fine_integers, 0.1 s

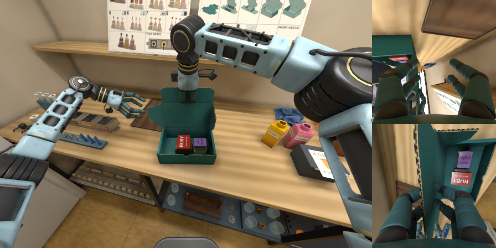R 553 -6 233, 26 0 -97, -97 1 -26, 0, tips 19 -6 130, 19 6 131, -19 5 130, -19 -7 130. L 610 211 154, 22 -79 -57, 98 16 16, 57, tips 19 37 131, 19 -36 131, -19 -37 131, -19 37 131. Base. Head 0 43. Camera 137 1 495, 73 0 -68, 0 -100 0
55289,-645,23258,-20666,20968,-2764,0,1854,-639,13031,1857,583,13098,-1857,544,12990,-1857,-677,13028,60971,21145,15390,15244,16532,-6191,5709,1859,3680,13088,1857,-3650,13122,-1857,-3677,13126,-1857,3685,13134,0,0,0,-19,7501

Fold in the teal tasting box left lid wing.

55286,-639,23300,-20650,20946,-2771,24,1854,2467,10774,1857,-3727,9131,-1857,-3357,9489,-1857,3408,9363,60895,19351,15397,15244,16533,-6193,5767,1859,3752,13089,1857,-3685,13123,-1857,-3714,13127,-1857,3679,13133,1,3,1,-28,7503
